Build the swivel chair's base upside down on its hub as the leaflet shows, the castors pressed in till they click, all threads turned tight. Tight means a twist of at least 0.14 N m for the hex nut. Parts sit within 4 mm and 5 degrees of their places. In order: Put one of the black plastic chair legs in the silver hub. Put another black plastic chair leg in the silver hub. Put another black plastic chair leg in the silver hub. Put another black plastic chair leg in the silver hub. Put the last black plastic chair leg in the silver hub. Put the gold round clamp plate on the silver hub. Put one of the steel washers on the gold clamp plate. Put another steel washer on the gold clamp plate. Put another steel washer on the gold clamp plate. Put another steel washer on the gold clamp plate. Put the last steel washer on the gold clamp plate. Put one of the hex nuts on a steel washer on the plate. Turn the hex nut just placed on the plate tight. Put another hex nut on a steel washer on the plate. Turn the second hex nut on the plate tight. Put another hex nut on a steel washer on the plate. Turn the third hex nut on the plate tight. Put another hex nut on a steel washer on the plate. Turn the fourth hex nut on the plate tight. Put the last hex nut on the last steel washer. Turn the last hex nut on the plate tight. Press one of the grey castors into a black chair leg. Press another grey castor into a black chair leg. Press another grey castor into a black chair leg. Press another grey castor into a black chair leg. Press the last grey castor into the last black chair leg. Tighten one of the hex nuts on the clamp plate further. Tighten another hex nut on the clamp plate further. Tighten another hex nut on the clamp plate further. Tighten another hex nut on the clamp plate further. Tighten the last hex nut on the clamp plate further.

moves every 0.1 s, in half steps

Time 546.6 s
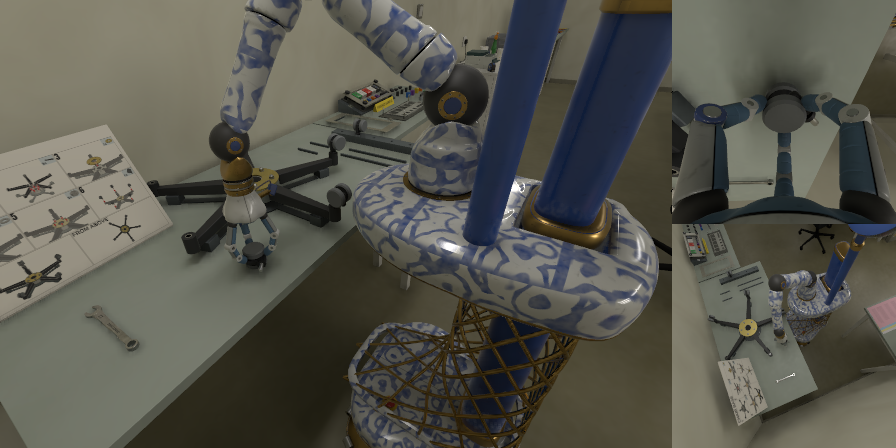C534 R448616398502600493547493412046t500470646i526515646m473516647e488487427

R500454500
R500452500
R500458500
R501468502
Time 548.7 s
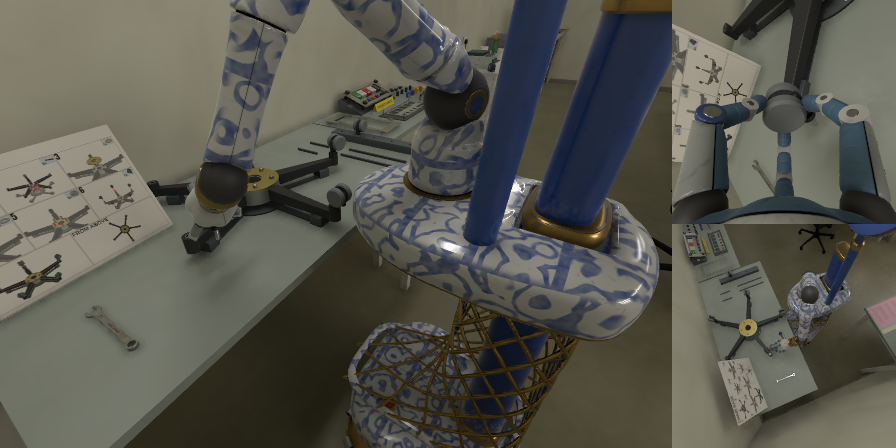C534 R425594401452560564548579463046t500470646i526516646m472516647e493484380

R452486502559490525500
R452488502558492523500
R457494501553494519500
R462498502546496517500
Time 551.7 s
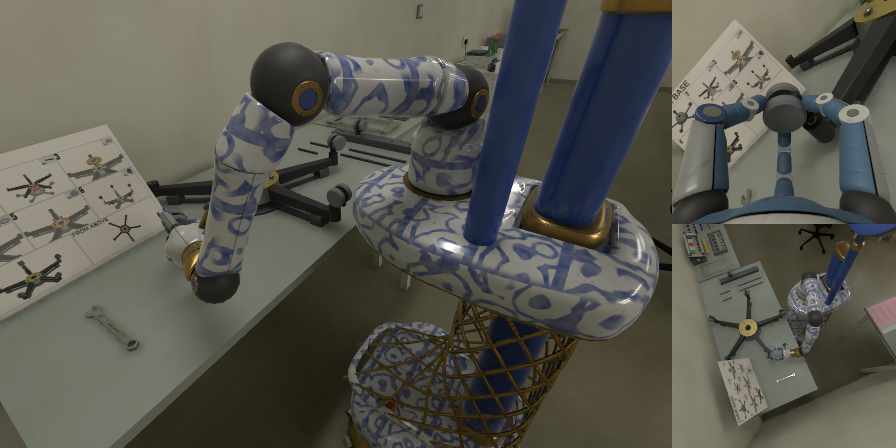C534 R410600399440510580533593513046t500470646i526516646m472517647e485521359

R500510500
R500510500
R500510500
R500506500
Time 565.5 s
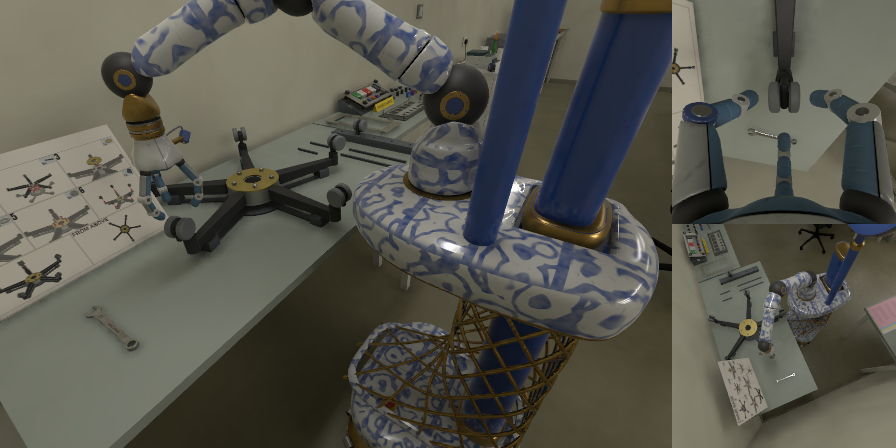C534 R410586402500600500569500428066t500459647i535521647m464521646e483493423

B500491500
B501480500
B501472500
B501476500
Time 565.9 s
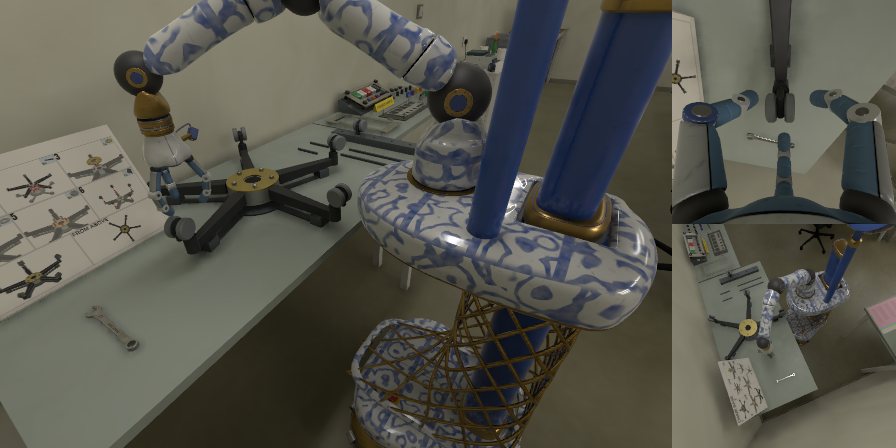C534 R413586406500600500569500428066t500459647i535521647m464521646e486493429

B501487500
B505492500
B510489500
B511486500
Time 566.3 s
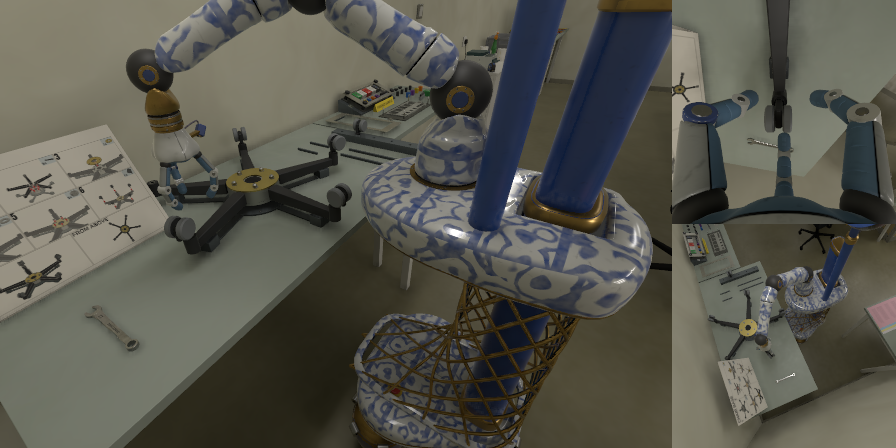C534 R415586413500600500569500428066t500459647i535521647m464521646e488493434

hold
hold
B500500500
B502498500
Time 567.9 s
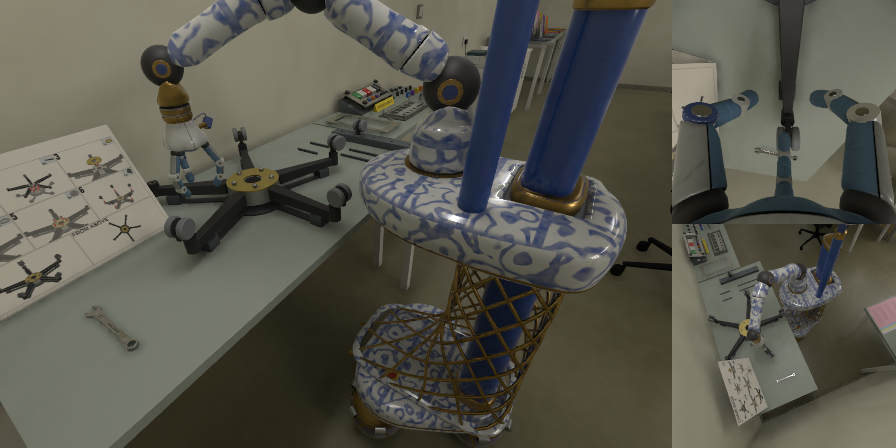C534 R415586426500600500569500428066t500459647i535521647m464521646e487493447

B507491500
B507492500
B507492500
B507491500
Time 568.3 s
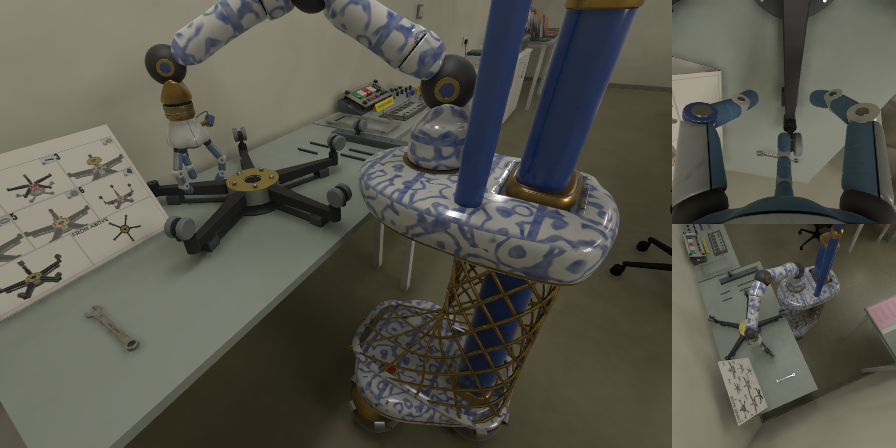C534 R414586430500600500569500428066t500459647i535521647m464521646e487493452

B507491500
B506492500
B505493500
B505493500
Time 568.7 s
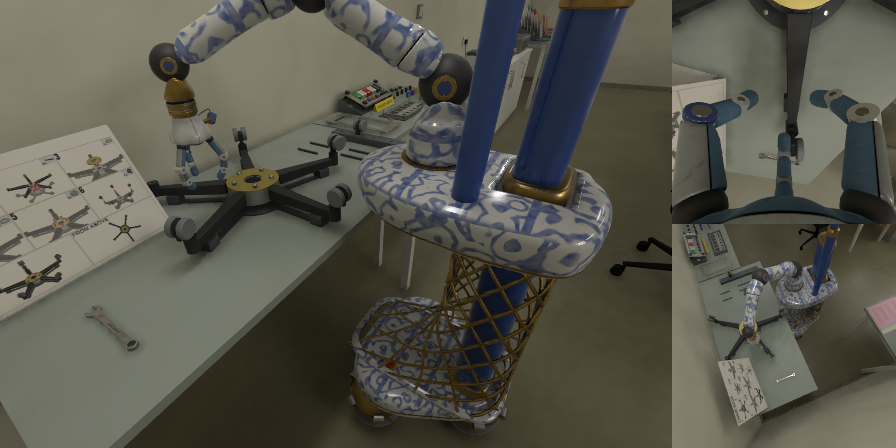C534 R414586434500600500569500428066t500459647i535521647m464521646e487493456

B505494500
B505494500
B504495500
B503495500
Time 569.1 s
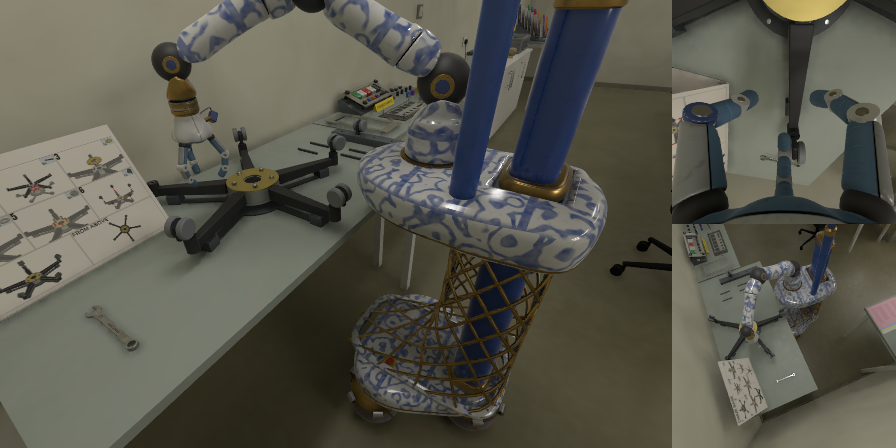C534 R414586438500600500569500428066t500459647i535521647m464521646e487493459

B503496500
hold
B502499500
hold
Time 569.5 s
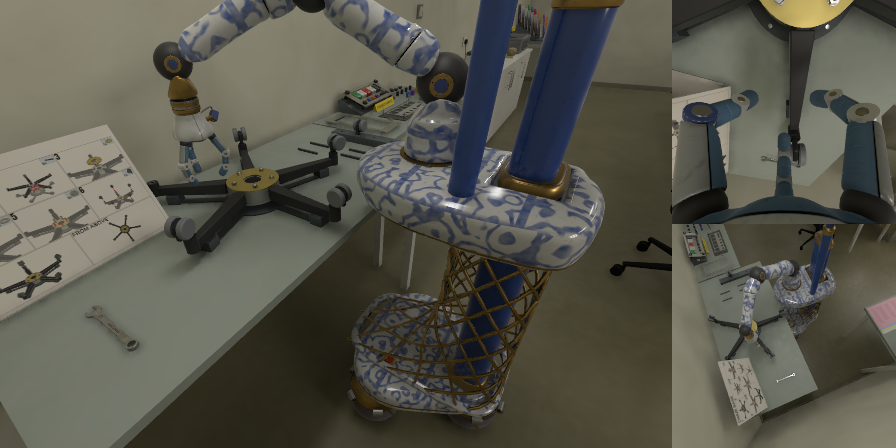C534 R414586439500600500569500428066t500459647i535521647m464521646e487493461

B501499500
hold
hold
B500499500
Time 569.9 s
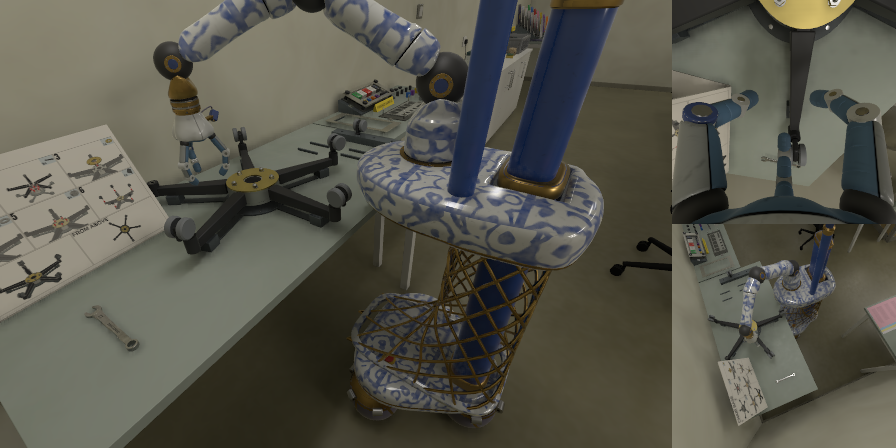C534 R414586440500600500569500428066t500459647i535521647m464521646e487493461

B501498500
hold
B502498500
B502498500
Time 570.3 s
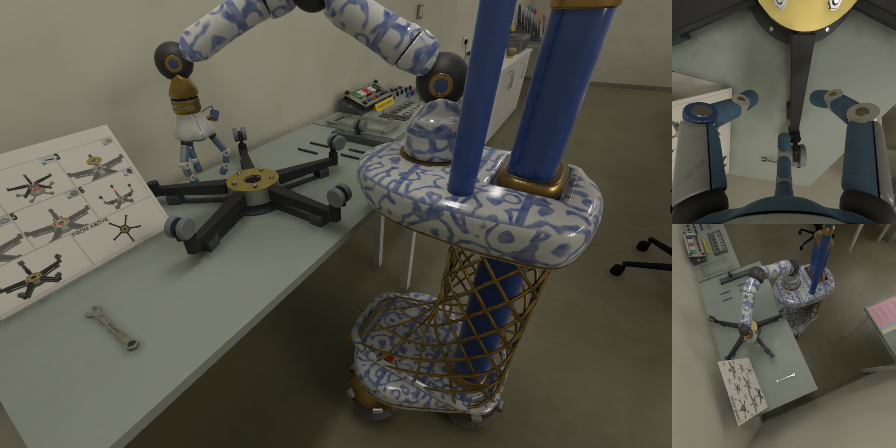C534 R414586441500600500569500428066t500459647i535521647m464521646e487493462

B503497500
B502497500
B502496500
B503496500
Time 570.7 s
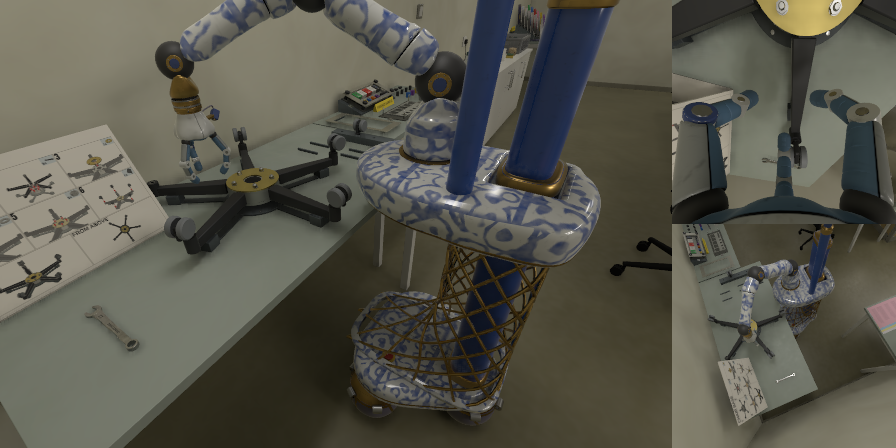C534 R414586442500600500569500428066t500459647i535521647m464521646e487493463

B503496500
B503496500
B503496500
B504496500
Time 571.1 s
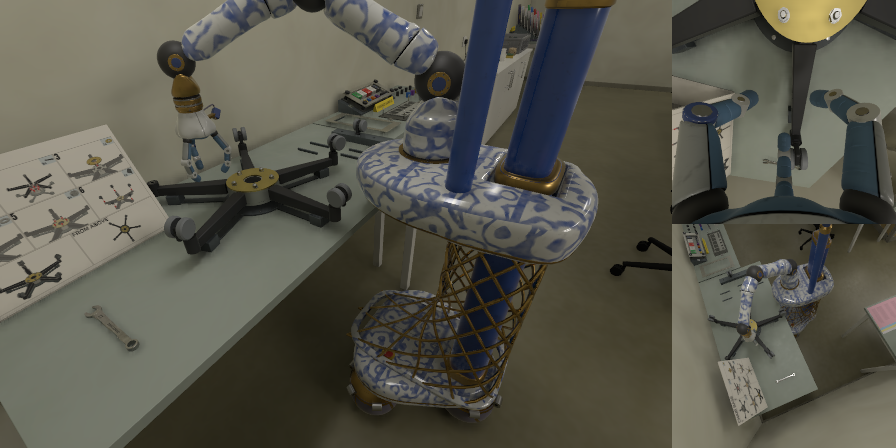C534 R414586444500600500569500428066t500459647i535521647m464521646e487493466

B504496500
B503496500
B503496500
B500501500
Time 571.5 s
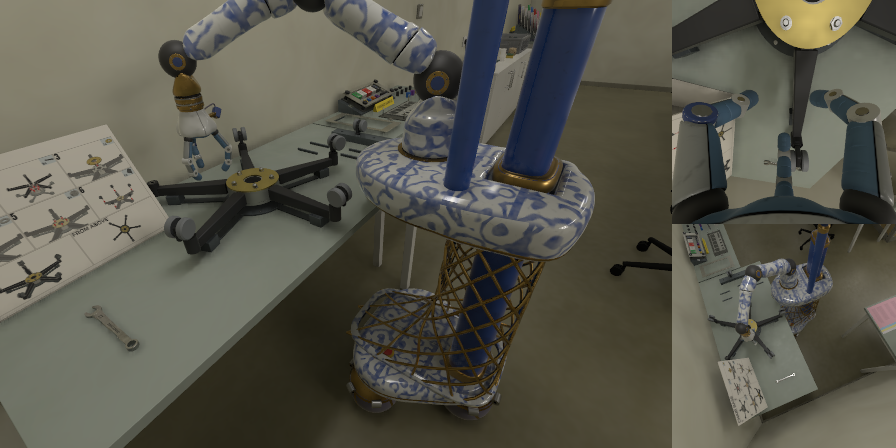C534 R414586446500600500569500428066t500459647i535521647m464521646e487493468

hold
hold
hold
hold
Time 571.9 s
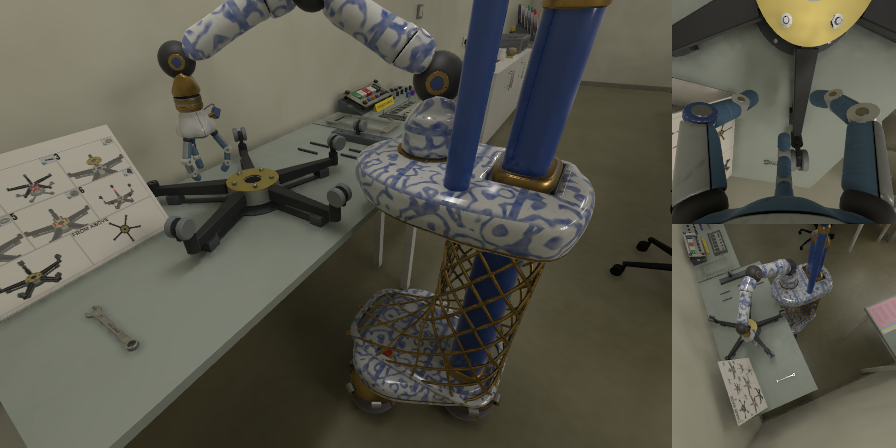C534 R414586446500600500569500428066t500459647i535521647m464521646e486493467

hold
hold
hold
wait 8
B499501500
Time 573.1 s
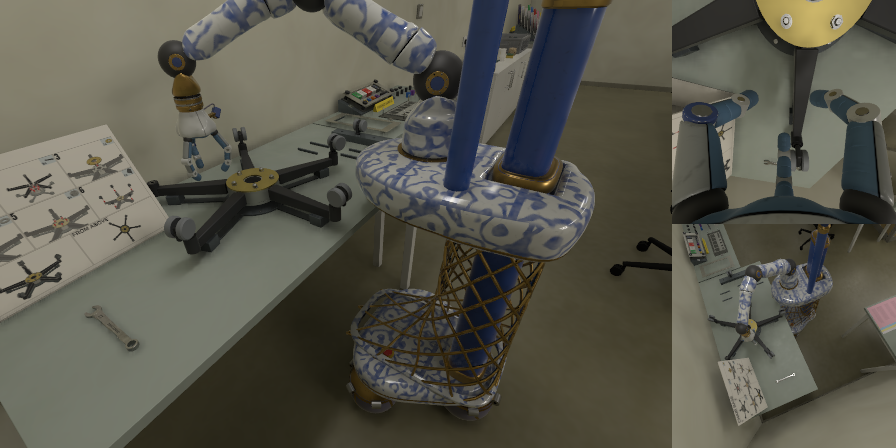C534 R414586446500600500569500428066t500459647i535521647m464521646e486493467

B497503500
B496505500
B497504500
B501498500
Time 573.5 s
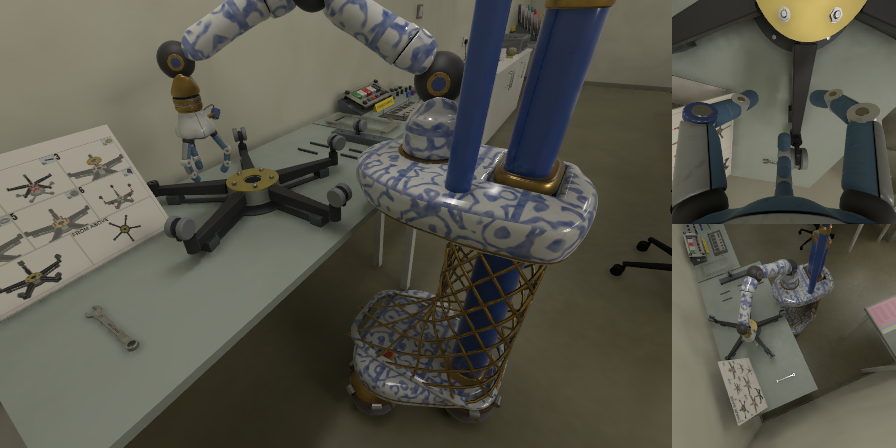C534 R414586444500600500569500428066t500459647i535521647m464521646e486493465

B500489500
B498482500
B496480500
B497486500
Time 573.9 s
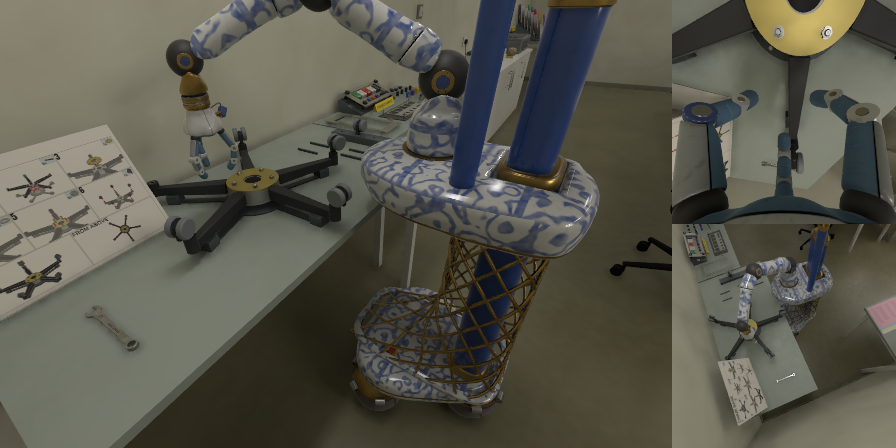C534 R417586448500600500569500428066t500459647i535521647m464521646e490493470

hold
hold
hold
hold
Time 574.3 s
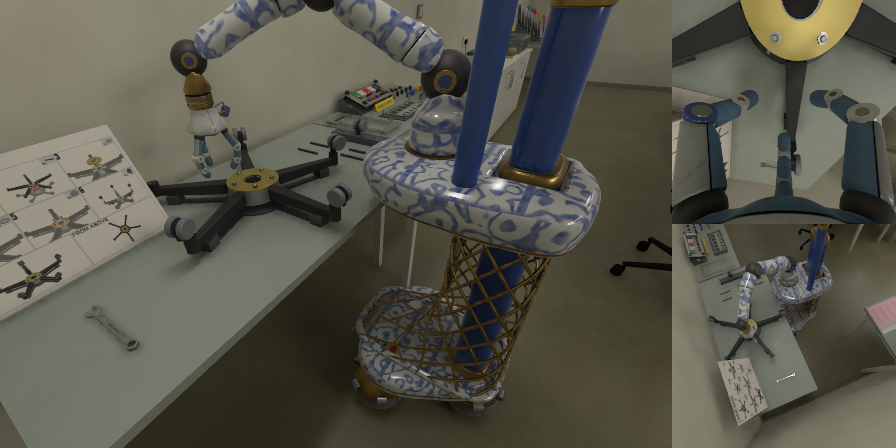C534 R419587449500600500569500428066t500459647i535521647m464521646e492493471

hold
hold
R507486510500510500500
R516472523500522500500
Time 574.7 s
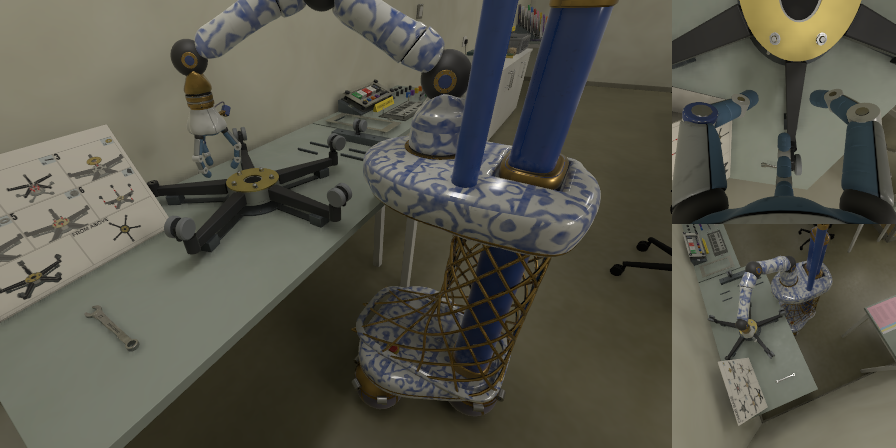C534 R419586450500600500567500426066t500459647i535521647m464521646e492492471

R532470546500536500500
R545478567500546500500
R553486582500554500500
R561492589500558500500
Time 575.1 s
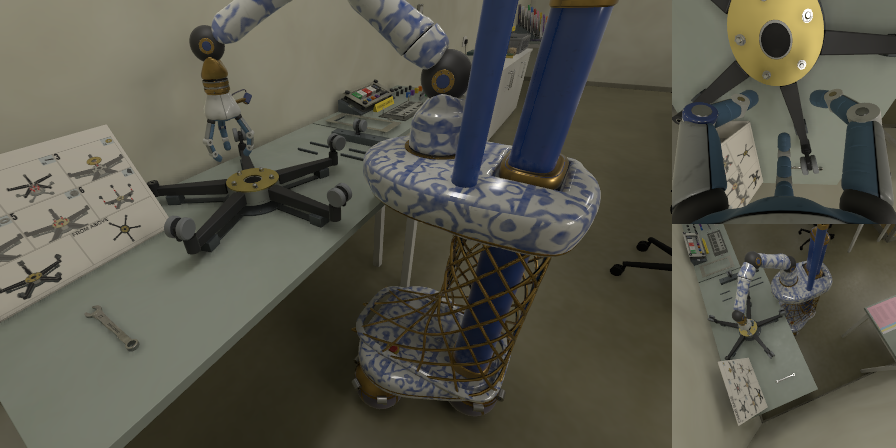C534 R426581460499600500546500411066t500459647i535521647m464521646e501483476

R563496593499558498500
R563500593499558498500
R563504593499560498500
R562504591502560499500
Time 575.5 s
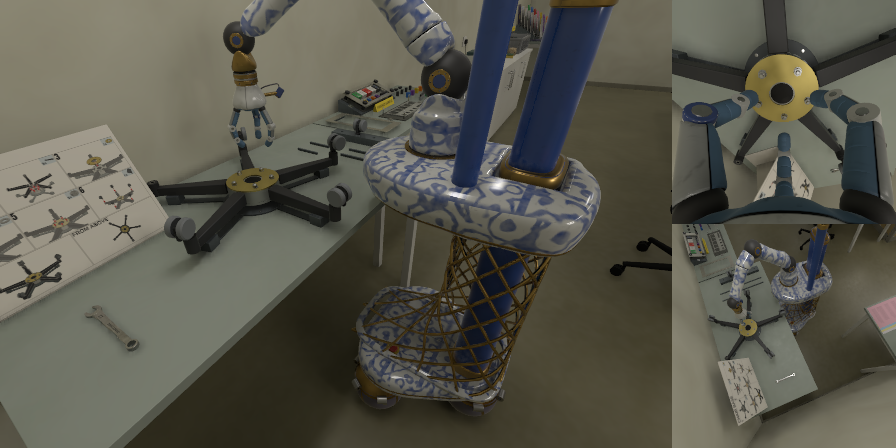C534 R441581482499600499499499400066t500459647i535521647m464521646e511476481

R562504591502560499500
R562504591500558500500
R563506593499558498500
R563506593499558498500
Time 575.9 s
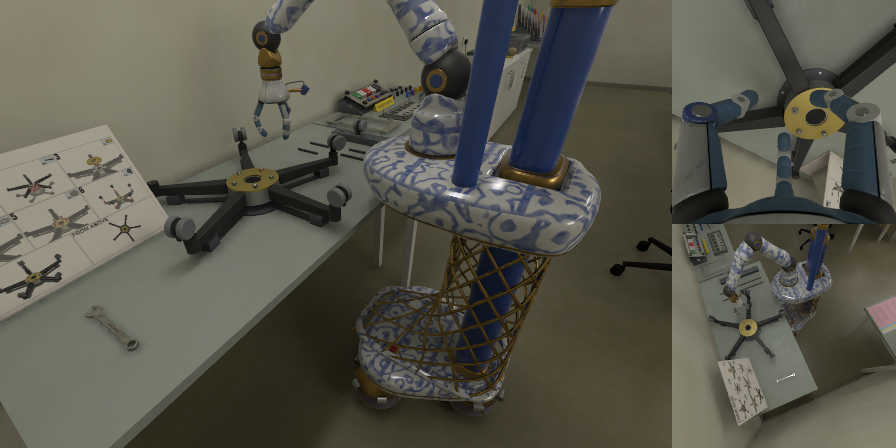C534 R452582499499600500462499408066t500459647i535521647m464521646e519472485

R562504591502560499500
R562504591502560499500
R562504591502558499500
R561504594500558500500
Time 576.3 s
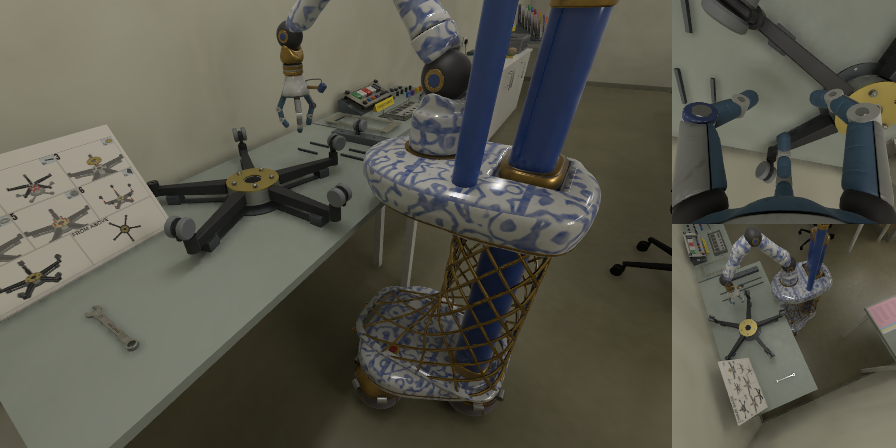C534 R465583518500600500426500433066t500459647i535521647m464521646e524471489

R563504593500560500500
R563504593500560500500
R562506591502558499500
R562506591502558499500
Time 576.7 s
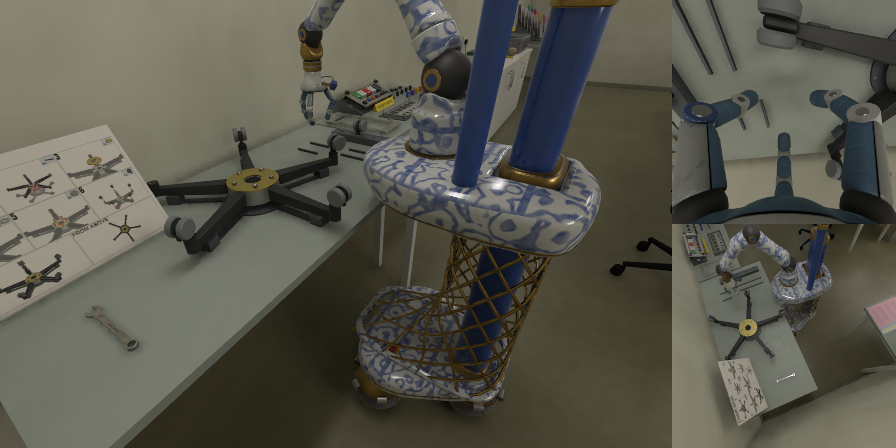C534 R479584538499600499405499470066t500459647i535521647m464521646e528472495

R562504591500560500500
R562504591500560500500
R560504592502558499500
R560506592502558499500
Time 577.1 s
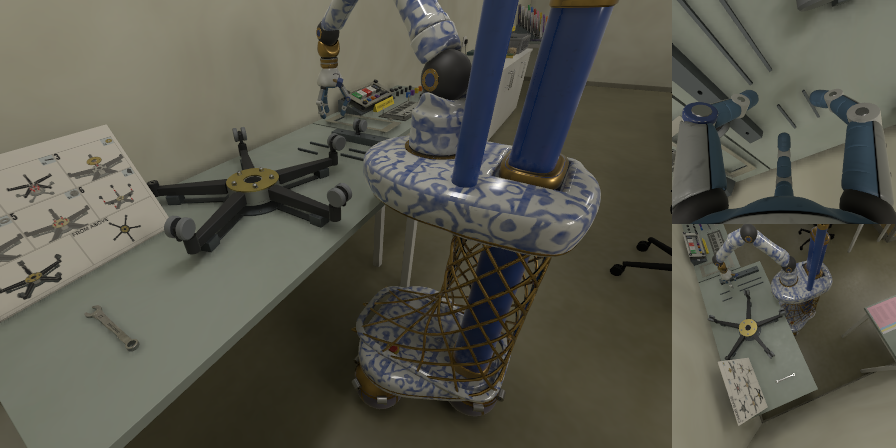C534 R493585560500600499402500518066t500459647i535521647m464521646e530477503

R560506592503560500500
R563506593503560500500
R562506591500558500500
R562510591500558500500
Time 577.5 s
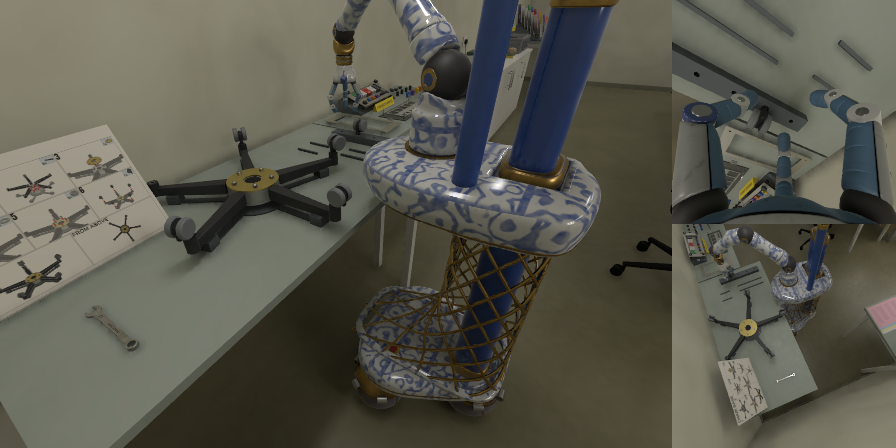C534 R505586577500600500416500554066t500459647i535521647m464521646e532484513

R562518591503560500500
R558526586503558500500
R545538567503548500500
R530550545502536499500
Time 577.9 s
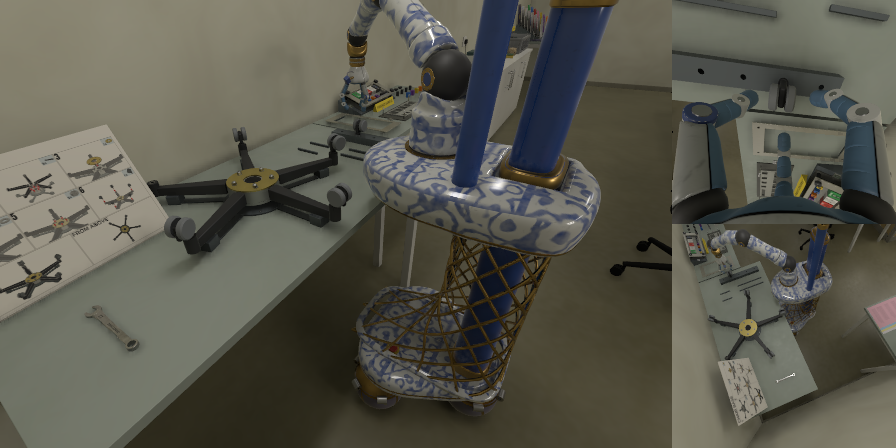C534 R518592596500600499449500586066t500459647i535521647m464521646e534497523

R513546522502520499500
R503536508
R500520500
hold
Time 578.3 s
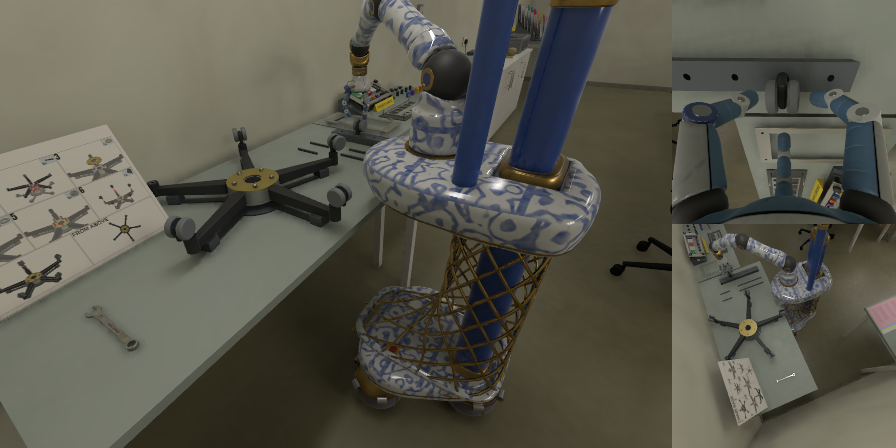C534 R520600599500600500457500590066t500459647i535521647m464521646e534503527

hold
hold
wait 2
R499500498
hold
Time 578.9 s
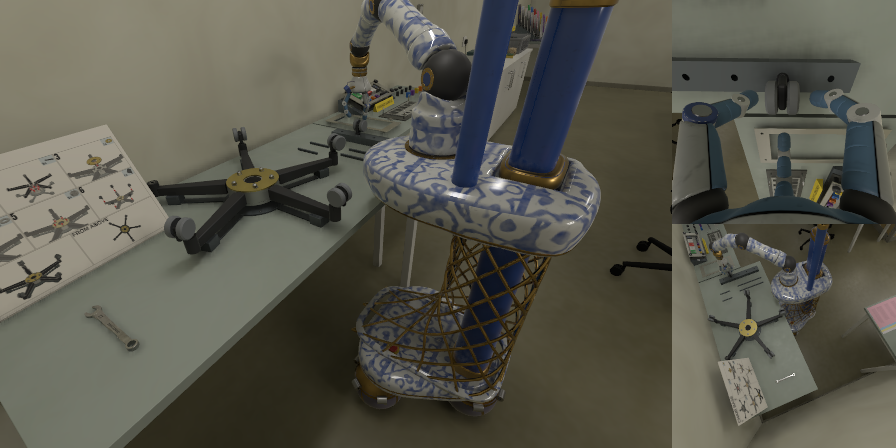C534 R520600599500600500456500590066t500459647i535521647m464521646e534503526

hold
hold
R501512502500502500500
R503526500
R506540501
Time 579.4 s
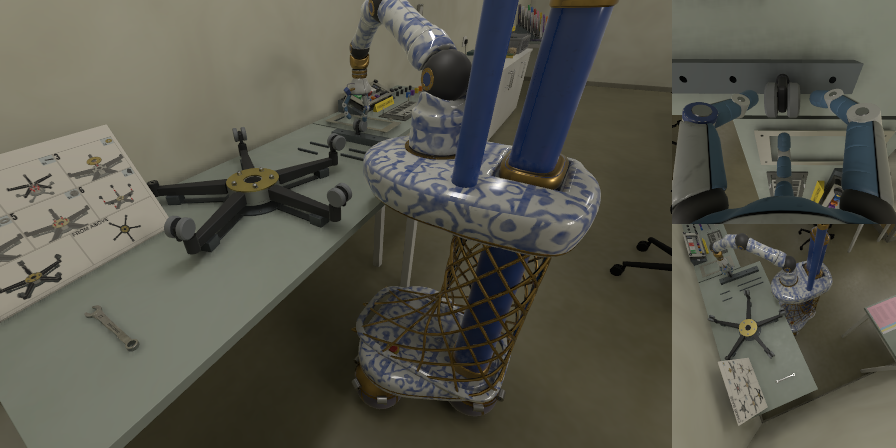C534 R520603599500600500457500590066t500459647i535521647m464521646e534504527

R504546499t500503500i498498500m502499500
R503540500i496497500m503498500
R501528502t500511498i486492497m513492497
R500514500t500501500i499499500m501499500
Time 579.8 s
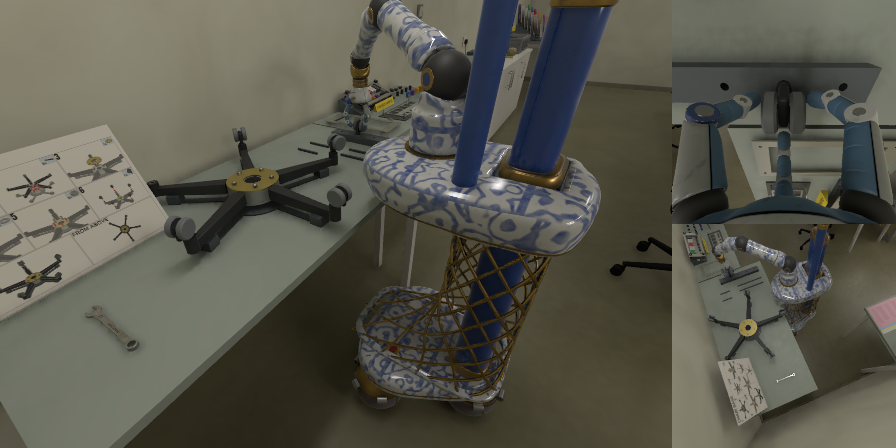C534 R520610599500600500457500590061t500462646i533519647m467519646e534509529

Rt500509498i489494497m511494497
Rt500498501i504502501m496502502
Ri502501501m500500501
Rm501499502
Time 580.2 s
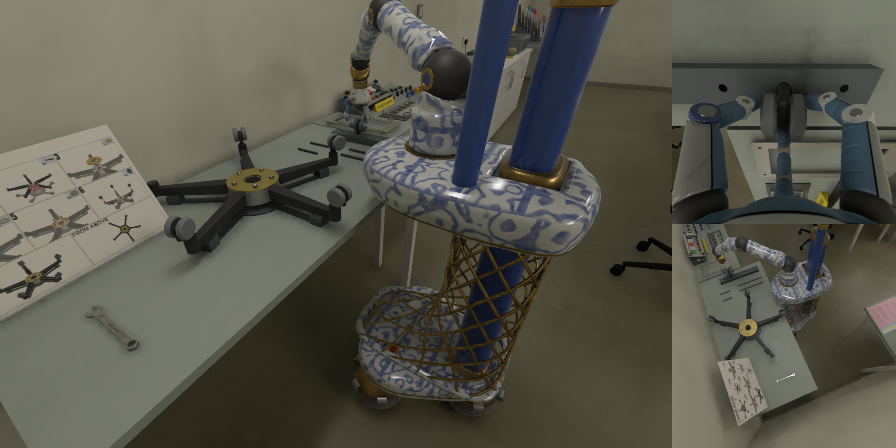C534 R520611599500600500457500590053t500464646i530518646m471516646e534509529

hold
Rm504498500
Rm505497500
Rm505497500
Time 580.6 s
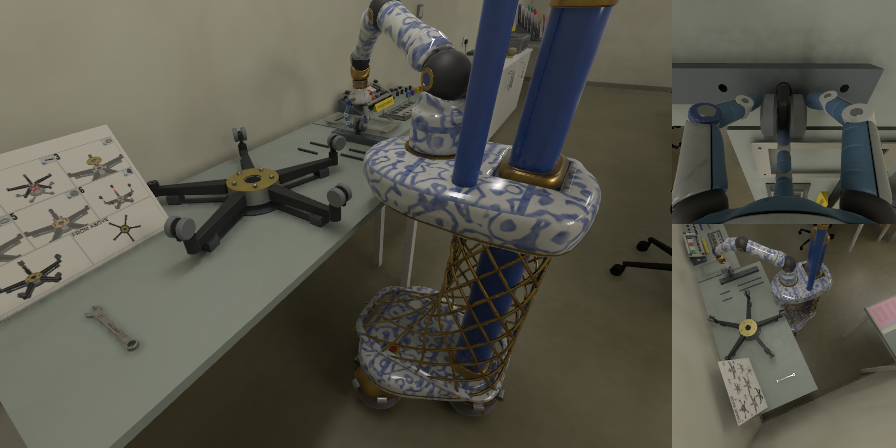C534 R520612599500600500457500590051t500463647i531518647m475514647e534509529

Rm505498500
Rm505497500
Rm505497500
Rm505497500
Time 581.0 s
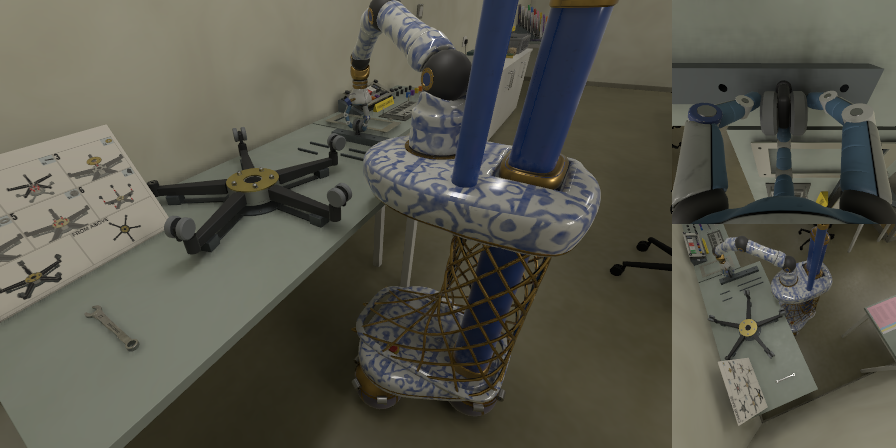C534 R520611599500600500457500590047t500463647i531518647m481511647e534509529

Rm505497500
Rt500505499i494496498m506497497
Rt500515495i482489493m516491490
Rt500523492i473484487m525485482
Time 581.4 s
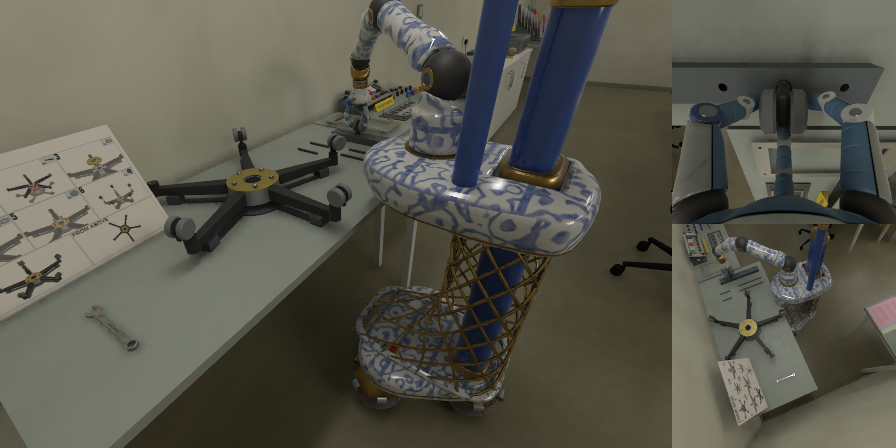C534 R521611599500600500457500590040t500466646i528516646m485509646e534509529

Rt500523491i472484486m526485481
Rm525486483
Ri473484486
hold
Ri473483486
R500496500
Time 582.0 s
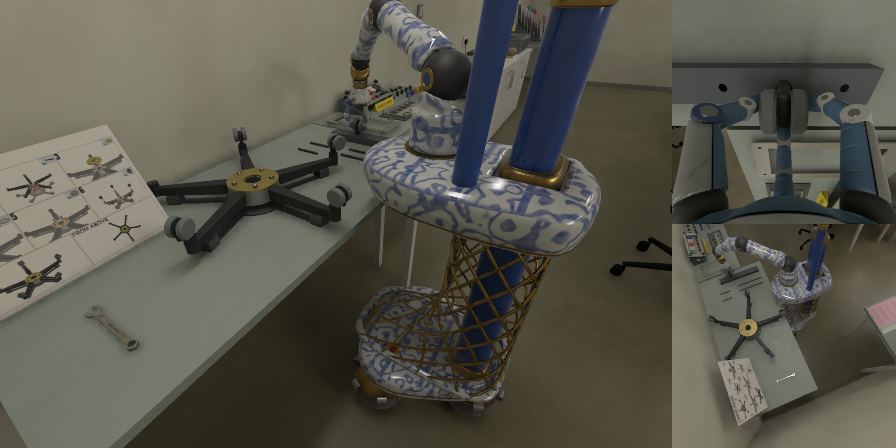C534 R521612599500600500457500590037t500468646i527516645m486508645e534509529

R500482500
R499462498
R489442491
R472432481
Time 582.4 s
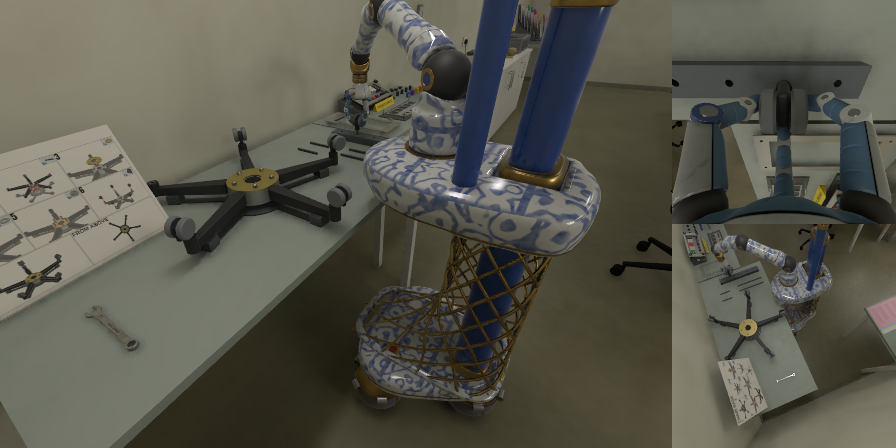C534 R520605599500600500457500590037t500467646i527516645m486508645e534504527

R448434468
R430446456
R417456448
R415462445m524487485
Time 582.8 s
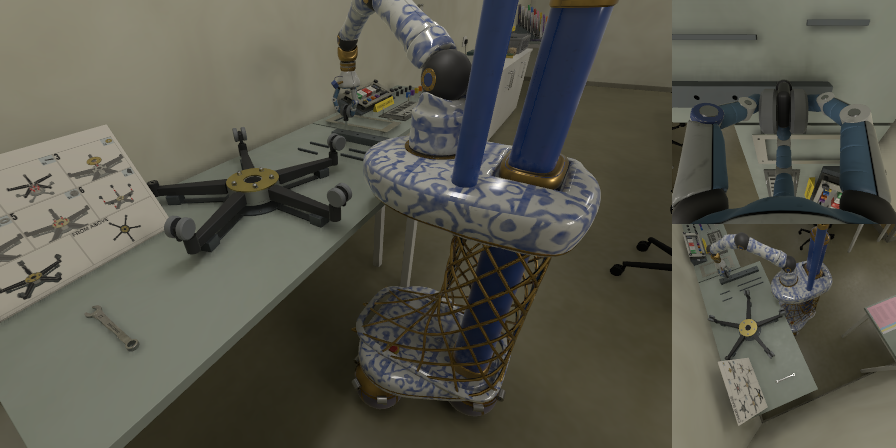C534 R506593590500600500457500590037t500467646i527516645m486508645e528495519

R415466445
R413470446
R412474445498500501500
R412474445
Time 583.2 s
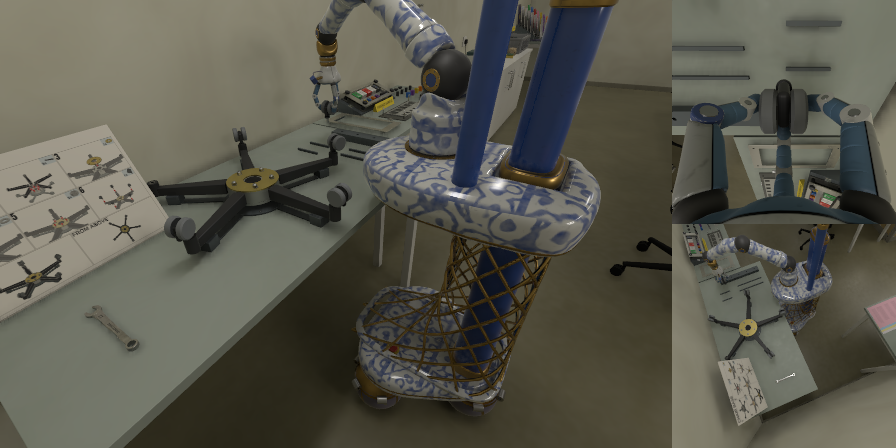C534 R488586579500600500457500590037t500467646i527516645m486508645e520491511

R412478445
R413484446
R421494451
R434502458
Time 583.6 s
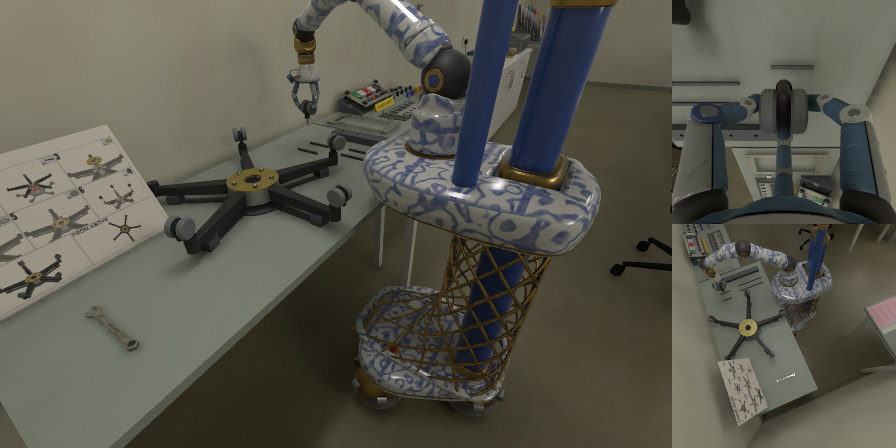C534 R470583568500600500457500590037t500467646i527516645m486508645e513490505

R456512472
R477520485
hold
R499504498
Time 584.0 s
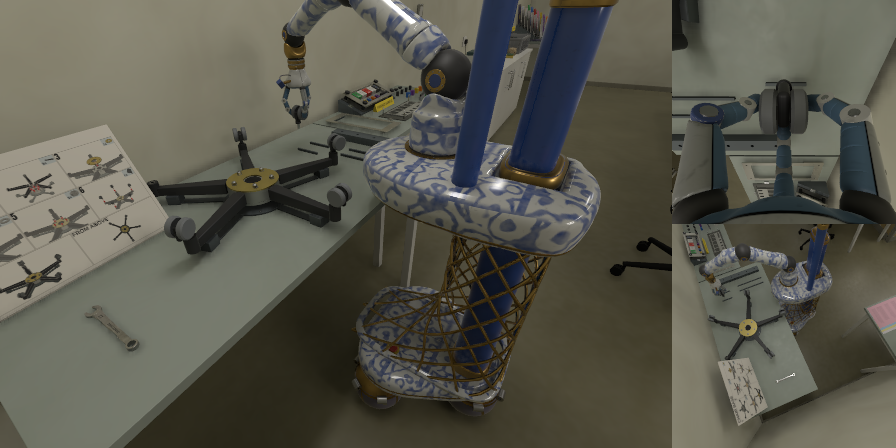C534 R463586563500600500457500590037t500467646i527516645m486508645e509493503

hold
hold
hold
B494504500
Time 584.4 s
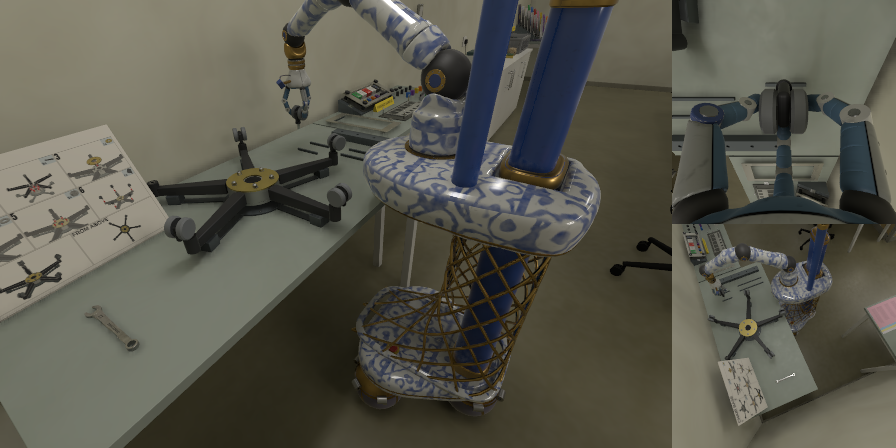C534 R463586563500600500457500590037t500467646i527516645m486508645e509492503

B485510500
B475517500
B469522500
B465525500
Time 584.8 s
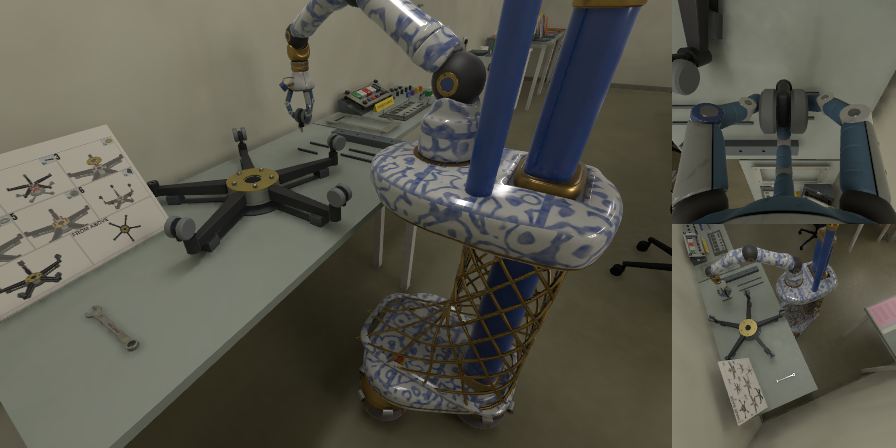C534 R468586551500600500457500590037t500467646i527516645m486508645e513492493

B465525500
B469521500
B477516500
Rt500522491i473482485m524488485 B487509500
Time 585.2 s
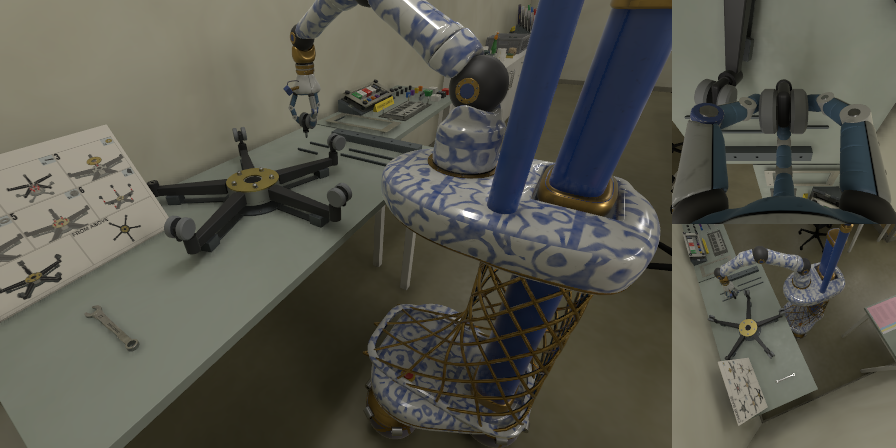C534 R473586537500600500457500590037t500467646i527516645m486508645e519492478

B496505500
B500507500
B501514500
B500523500
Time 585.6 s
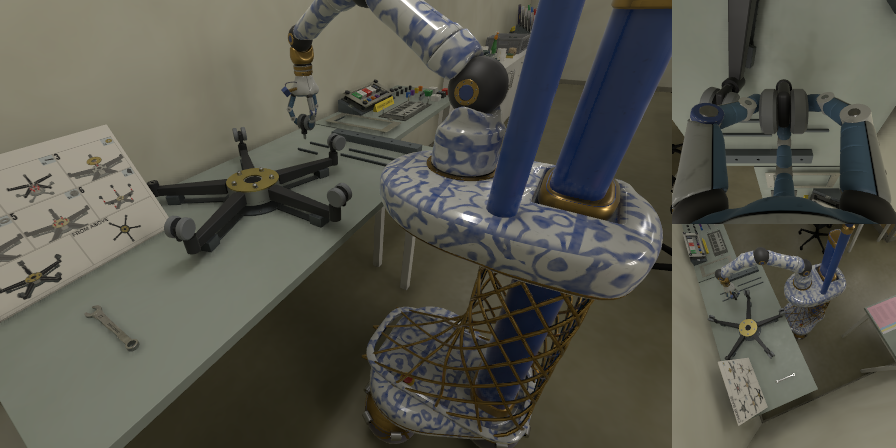C534 R471586534500600500457500590037t500468645i527516645m486508645e517492475

R499498498 B499531500
B498537500
B498542500
B499548500
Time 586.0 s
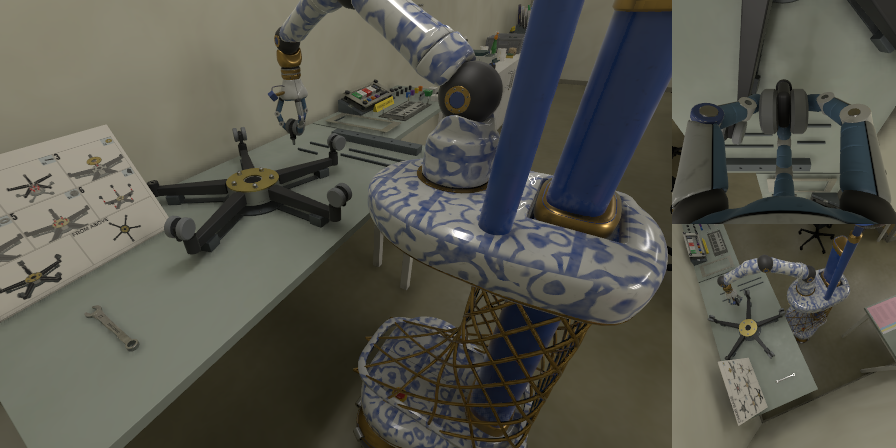C534 R462586520500600500457500590037t500468645i527516645m486508645e509493462

B499552500
B498554500
B498555500
B498555500
